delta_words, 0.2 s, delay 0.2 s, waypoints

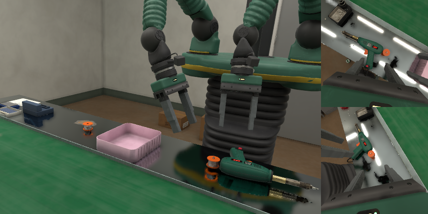R 85 262 701, 40 89 -23, -64 9 -76, 70. L 235 254 698, -6 95 -30, -98 1 22, 71. Camera 373, 2 29 96, 100 -5 0

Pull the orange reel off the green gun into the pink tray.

R right 7 down 3 near 3 tipnear 1 ccw 2 close 4 L right 3 down 4 away 2 tipaway 0 close 4
